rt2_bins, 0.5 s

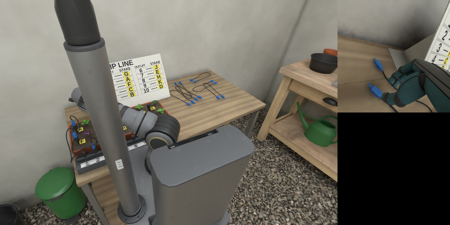R 615 212 875, 11 12 -99, 73 -69 0, 22, tips 13 21 105, 18 55 105, 4 56 105. Base. Camera -334 156 1544, 71 -32 -63, -40 -91 0

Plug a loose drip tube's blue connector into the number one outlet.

0 128 129 126 128 127 126 192 128 127 129 128 129 129 128 128 128 128 128 128
